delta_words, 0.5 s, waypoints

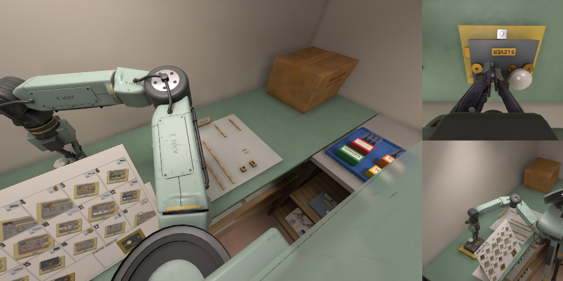R -456 437 308, 0 100 -1, -86 0 -51, 4. Base. Head -30 48. Camera 540, 0 74 67, 100 0 0

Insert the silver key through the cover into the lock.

R down 3 close 4 B500500500
